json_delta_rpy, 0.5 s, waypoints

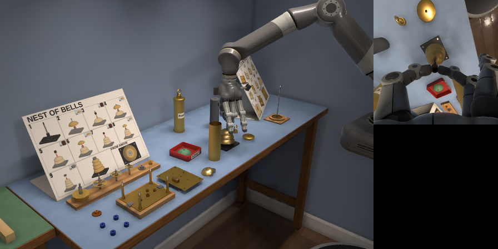R 580 314 120, 0 0 -100, -92 40 0, 11, tips 0 -20 158, 30 106 171, 0 14 161, -30 106 171. Camera -373 1380 701, 69 -61 -39, -66 -75 0

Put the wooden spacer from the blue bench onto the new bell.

{"arm": {"position": {"x": 0.1, "y": 0.6, "z": -15.6}, "rotation": {"roll": 0.0, "pitch": -0.1, "yaw": 0.0}, "grip": 0.00, "thumb": {"thumb_x": 0.0, "thumb_y": 2.6, "thumb_z": -0.9}, "index": {"index_x": 0.0, "index_y": -0.1, "index_z": 0.1}, "middle": {"middle_x": 0.0, "middle_y": -5.0, "middle_z": -3.0}, "ring": {"ring_x": 0.0, "ring_y": 0.3, "ring_z": -0.4}}}
